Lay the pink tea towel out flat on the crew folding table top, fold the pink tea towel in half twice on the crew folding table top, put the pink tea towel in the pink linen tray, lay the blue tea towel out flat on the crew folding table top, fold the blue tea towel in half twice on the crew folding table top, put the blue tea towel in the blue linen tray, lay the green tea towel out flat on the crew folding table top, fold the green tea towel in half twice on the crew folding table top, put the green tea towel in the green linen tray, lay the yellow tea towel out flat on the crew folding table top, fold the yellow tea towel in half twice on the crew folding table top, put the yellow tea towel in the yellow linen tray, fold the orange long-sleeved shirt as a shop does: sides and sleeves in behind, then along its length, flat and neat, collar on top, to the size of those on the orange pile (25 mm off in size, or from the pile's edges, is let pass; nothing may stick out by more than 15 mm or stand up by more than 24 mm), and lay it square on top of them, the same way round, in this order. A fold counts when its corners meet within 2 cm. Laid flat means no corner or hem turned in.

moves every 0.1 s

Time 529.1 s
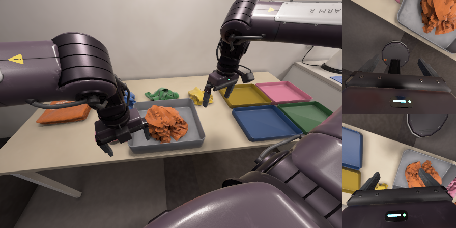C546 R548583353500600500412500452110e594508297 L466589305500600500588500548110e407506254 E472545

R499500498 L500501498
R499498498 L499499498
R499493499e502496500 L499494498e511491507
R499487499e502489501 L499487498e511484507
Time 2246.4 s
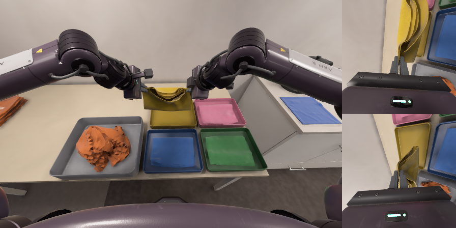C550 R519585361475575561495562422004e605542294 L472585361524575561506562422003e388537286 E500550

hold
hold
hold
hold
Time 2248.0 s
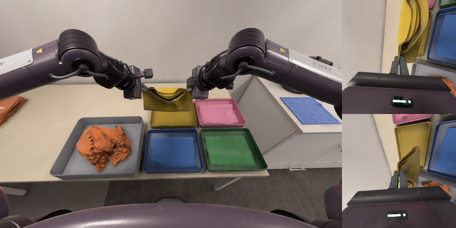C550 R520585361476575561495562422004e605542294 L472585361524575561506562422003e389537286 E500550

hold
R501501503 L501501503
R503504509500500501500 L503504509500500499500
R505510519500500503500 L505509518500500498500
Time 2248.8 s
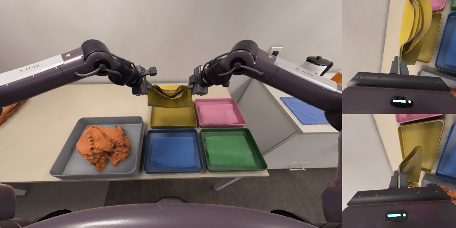C550 R523594378470573561492562422004e606548293 L475594377528574562511561422003e393542291 E500550

R508517531500500504500 L507516529501500496500
R508517532500500504500 L507516530501500496500e515508513
R508517532501500504500e491507507 L507516531501499496500
R507517530502500504500 L506516530502498496500
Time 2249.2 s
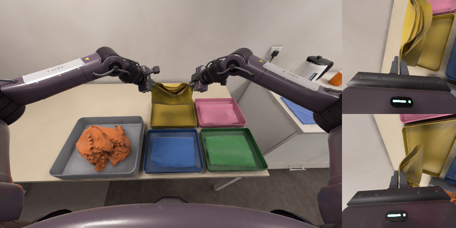C550 R527601393466571561488561422004e604551295 L478601391532571562515561422003e399545297 E500550

R504518527503501503500 L504518527503498497500
R501521523505502502500 L502519523505498498500
R499522520506503502500 L500521520506497498500
R499522518506503502500 L499522519507497498500
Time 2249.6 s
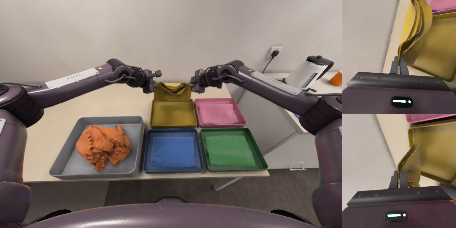C550 R527611403465566566484566426004e600557298 L479610402532566568519566427003e404551300 E500550

R499522517506503502500 L499522519507497498500
R499522517507503501500 L499522518506497499500
R498522515506502500500 L499522516506498500500e515513506
R499520511505501499500 L499521512505499502500e515510506
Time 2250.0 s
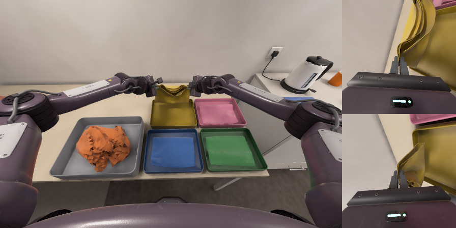C550 R527622411467560573481571432004e595564299 L479622410530560574522571433003e409559302 E500550

R499519507505500497500 L499519507505500503500
R499519504504499496500 L499518504504500504500
R500516504503499496500 L499517503503501504500
R500517500501498495500 L500516500501503505500
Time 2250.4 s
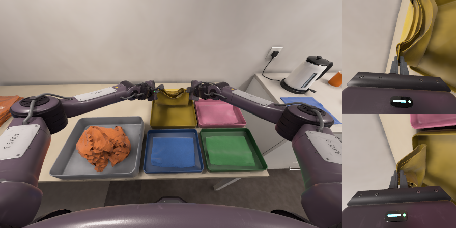C550 R527631414469559575487575436004e591568300 L478630412527558577516576437003e413562303 E500550

R500517496500497494500 L500517496500504507500
R500516492500495493500 L500516492499504507500
R500515489499494492500 L501515489498505507500
R500513489498494492500 L500514488498506508500
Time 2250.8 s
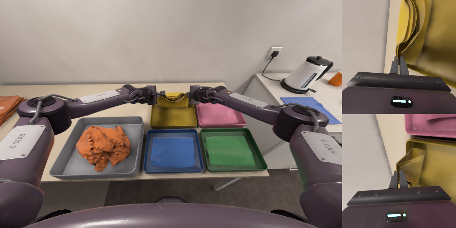C550 R527637411470562573498576435004e590569301 L479636410526562574505575435003e415563304 E500550

R499512489498495493500 L500512490498506507500
R500509492498497495500 L499509492498504505500
R500506494499498496500 L499505495499502503500
L500502497
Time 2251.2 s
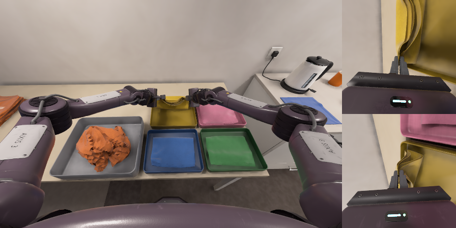C550 R527642408472566569509574433004e589569301 L479641407526566570495574433003e415563304 E500550

R500500498500499499500 L500500498500500501500
L499499498
hold
R500498498
hold
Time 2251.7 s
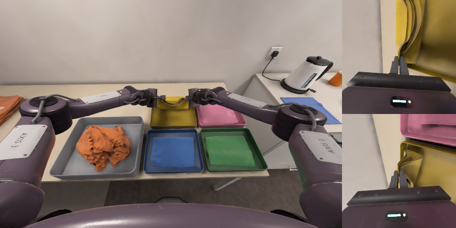C550 R527642408472567569509573433004e589568301 L479641407525566570495574433003e415563304 E500550

L500498499
L501497498
hold
hold
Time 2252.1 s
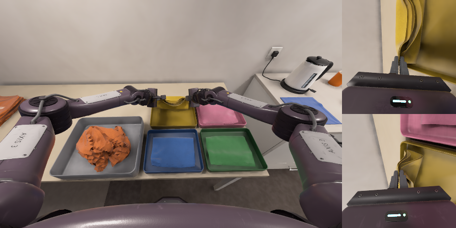C550 R527642408472567569509573433004e589568301 L479641407525566570495574433003e415563304 E500550

hold
L500499499
R500500498 L500499498500501500500
R501500496499499499500 L500500496499502501500
R501502491498497498500 L500502492498503502500e504496503
R500504486497496496500e499494502 L501504486497504504500
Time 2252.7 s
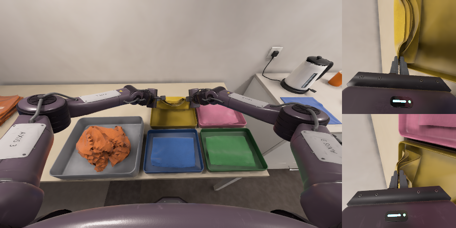C550 R527643405471569567513572431004e590568301 L479642404526569568491572431003e415562304 E500550

R500506483496495495500 L501505482495505505500
R499506482495493494500 L500507481494506506500
R500508480494493494500 L500508480494507506500
R500506480494493494500 L500508480495507506500
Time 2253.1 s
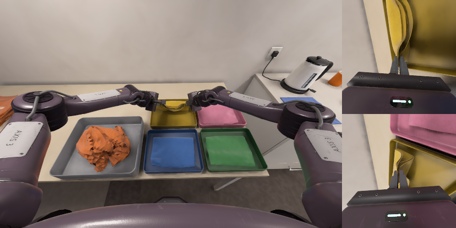C550 R527646399471575560524566428004e591565301 L479645398526575561480566427003e414560305 E500550

R501506481494493494500 L500508481494507506500
R501507482494493494500 L500508482494507505500
R500510483494494494500 L501508483493507505500
R500511485493494495500 L500510485492506505500
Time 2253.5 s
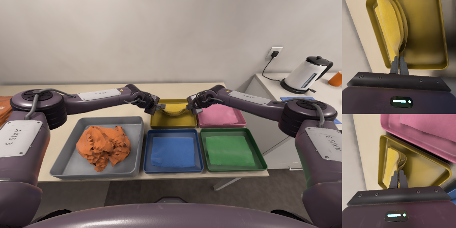C550 R527650391473583548538555426004e591564302 L480649389525583549466555424003e415558305 E500550

R501510486492493495500 L501510487492506505500
R501510487492493495500 L500510487493507504500
R501510488493494495500 L501509486493507504500
R500509487493494495500 L499508487493506504500
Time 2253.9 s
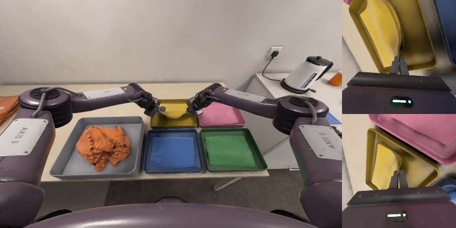C550 R528655386475590536549544424004e587563304 L480654384524590537455544422003e418558306 E500550

R500506489494495496500 L500506489494504503500
R500503493496497498500 L500504493496503502500
R500501496 L500502496498502502500
hold
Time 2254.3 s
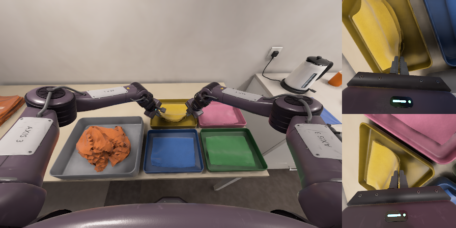C550 R528657383476592531553539424004e584563305 L480656382522592531451539422003e421558307 E500550

hold
hold
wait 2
R501499498
R501498498
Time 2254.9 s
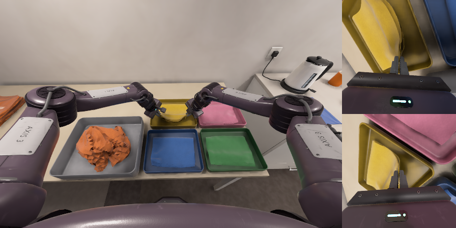C550 R528657383476592531553539424004e585563305 L480656382522592532451539422003e421558307 E500550

R501498498
hold
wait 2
R500500498 L500500498499500500500
R500501497500499500500 L500502497498501501500
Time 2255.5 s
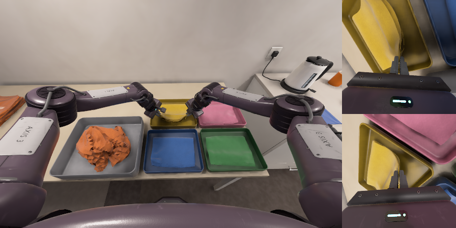C550 R528657383476592531552539424004e585563305 L480656382522592531451538422003e422558307 E500550

R501504495500498500500 L499504495496503502500
R501506494501497500500 L499505494494504503500
R500507493501497501500 L500506494493504503500
R500507493501497501500 L499507494493504503500
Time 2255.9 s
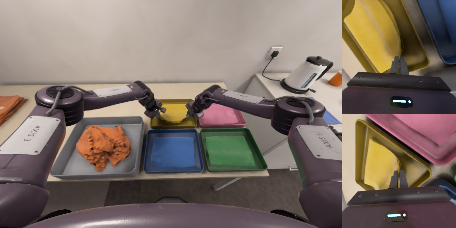C550 R528659381474592531555540426004e586564304 L480659380520595522446530422003e427558309 E500550

R500507493501496501500 L499508493493504503500
R500507494501497501500 L499507493493504504500
R500507495500497501500 L499507494494504504500
R500506495500498500500 L500506495496503503500
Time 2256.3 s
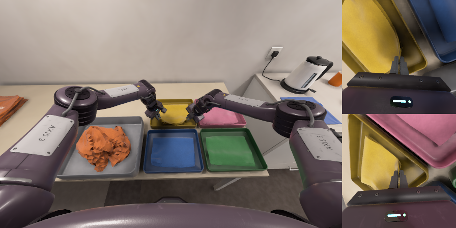C550 R528663379472591530558541430004e588566303 L479662378517598512440519423003e436560310 E500550

R499504496500498500500 L500507496498503503500
R500504496500498499500 L499506496499503503500
R500505496500498499500 L499506496499502503500
R500504497 L499505496499502503500
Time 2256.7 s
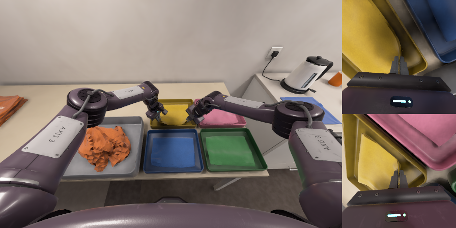C550 R528665378471591529560541431004e587567303 L479665378513599508436515425003e441562310 E500550

R500503497 L500503496
L499501497500501501500
R499501498
hold
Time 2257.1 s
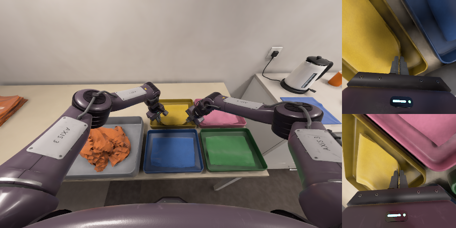C550 R528666378471591529560541431004e587567303 L479666377511599508435513426003e443563310 E500550

hold
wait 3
L499500497
hold
L499499497
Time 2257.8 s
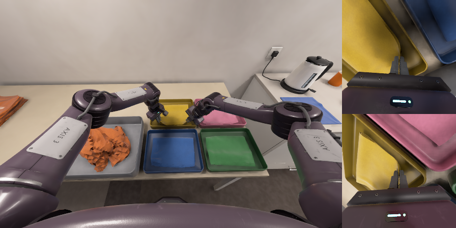C550 R528667378471591529560541431004e587567303 L479667377511599508434513426003e443563310 E500550

hold
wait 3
R500499498 L499499497
R500498498500499500518 L498500497500500501517
R501498497 L497500496
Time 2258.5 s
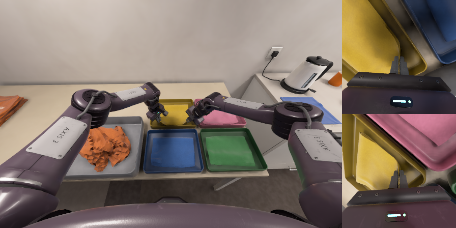C550 R528666378471591529560541432004e588567303 L479667377510599508434513426003e443563310 E500550

R503499496 L497499494
R504499495 L495498494
R504498494 L494497494
R505493495 L495492494
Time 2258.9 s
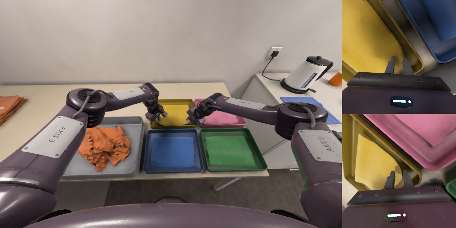C550 R530666376471591529561541432022e590567302 L478666375510599508434512426020e439562310 E500550

R504486496e503491501 L496486494
R502480497 L498480495
R501476497 L498476494
R500475497 L499475496
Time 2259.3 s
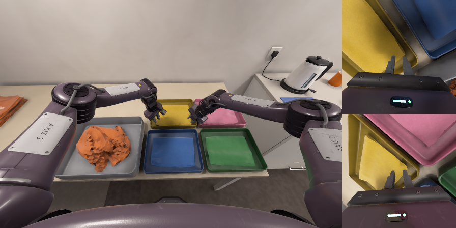C550 R531659375471591529561541432022e593562301 L477659373510599508434513426020e434556310 E500550

R501477498 L500478497
R501484499 L500484497
R500491499 L500490498
hold
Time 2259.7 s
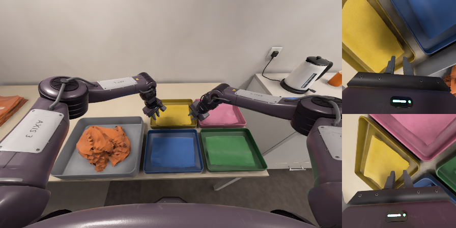C550 R532652375471591529561541432022e596559300 L477652373510599508434512425020e431552311 E500550

R499498499 L500498499
hold
hold
R501495497499501500500 L498496497500499499500
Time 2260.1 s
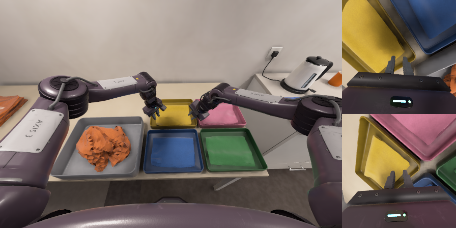C550 R532652375471591529560541432022e596559300 L477651373510599508435512425020e431552310 E500550

R502491496498502500500 L497491495500498498500e495493499
R503483493497503500500 L494482491501497498500e485487497
R504476490495504500500e503488499 L491474486501496497500
R506471488494506501500e504485499 L488470484500494496500
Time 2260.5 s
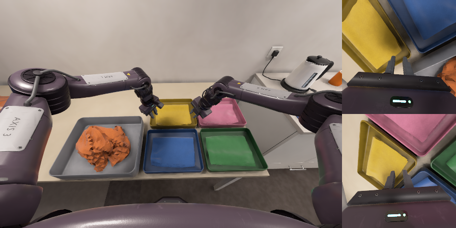C550 R533644372472593526557538427022e598555299 L475644370513599509438515423020e423546308 E500550

R506470487494507501505 L487469484500493495505
R506474484494507501500 L487474482499493495500
R507479481493507502506 L486478480497492495500
R507483476492508503500 L484483477496491494500
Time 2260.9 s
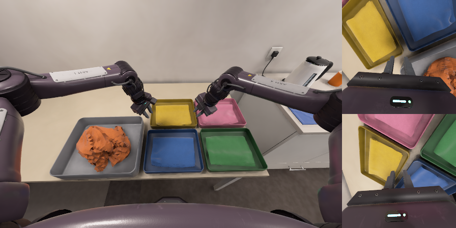C550 R537633365472594519547531417023e603550296 L469632362520598509450518415025e409542303 E500550

R508487472492509504511 L481488473494490493503
R508489470492510504500 L479489470494489493500
R507491469491510504504 L479488470494489493500
R506490469492509504500 L479489471494490492500
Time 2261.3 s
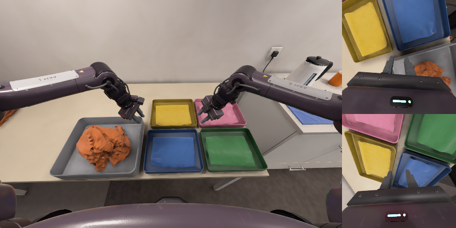C550 R540628352469594512532522408037e610550290 L460627349530595505467515407028e394542292 E500550

R507490470492509504504 L479490473493490492505
R508489470492510505500 L479490473493490493500
R508488469491510505504 L480489472494490493503
R508488469491509504500 L481488471494489492500
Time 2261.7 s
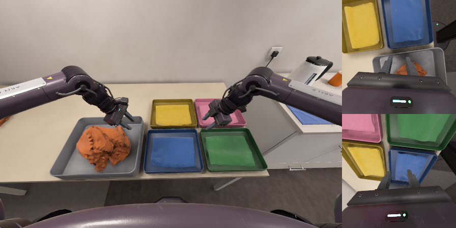C550 R544623339464593505516512402045e617550281 L451622338540592502484509402036e382544278 E500550

R508488470492509504505e513496482 L480488471493489492503
R507490471493509504500 L481489473494491493500
R505491474493508504500 L483491476495492494500
R504494482494506503500 L488495483496494496500
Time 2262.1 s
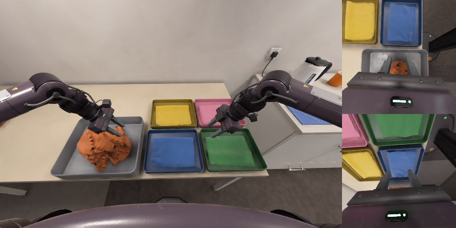C550 R546620328459591501503502400050e623550272 L443619327549587501499502400039e374547263 E500550

R503497491 L493497490497496497500
R502499496499501501500 L497498496
hold
hold
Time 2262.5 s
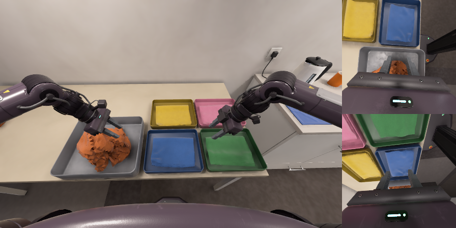C550 R547619327457591500501500400050e625550270 L441618326550586500501500400039e372547259 E500550

hold
hold
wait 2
L501500500
hold
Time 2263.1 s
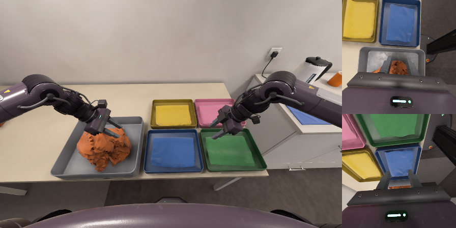C550 R547619327457591500501500400050e625550270 L442618326550586500501500400039e373547259 E500550

hold
hold
B500502500
B500508500
B501517500
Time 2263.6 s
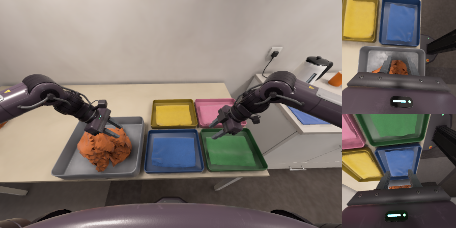C550 R547619327457590500501500400050e623550270 L441618326550587500501500400039e371547259 E500550

B501526501
R495499500500500499500 B501534501
B501541501
B502548501
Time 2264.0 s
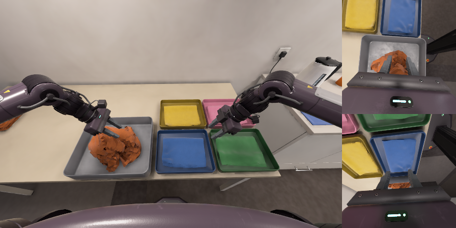C550 R546619327458591500501500400050e624550270 L441618326550587500501500400039e372547259 E500550

B502553502
B502556502
B501559501
B502562501
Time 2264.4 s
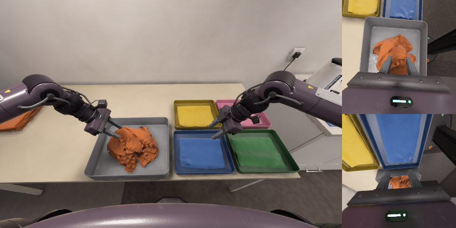C550 R547620327458591500501500400050e624550270 L442618326550587500501500400039e372547259 E500550

B502564502
B502563502
B502561502
B502557502
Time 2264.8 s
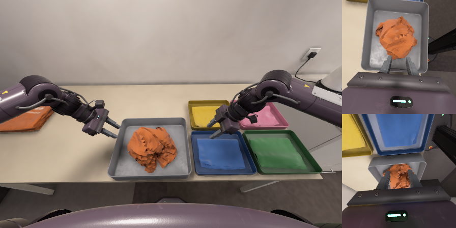C550 R544619327458591500501500400050e625550272 L439619326551586500501500400039e374548259 E500550

R503501499 B502552501
B501545501
B501538501
B501531501
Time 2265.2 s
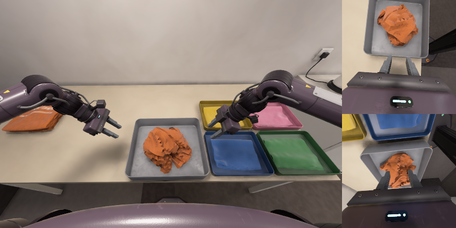C550 R545620327458591500501500400050e623550272 L439618326550587500501500400039e371548259 E500550

B501525500
B500517500
hold
hold
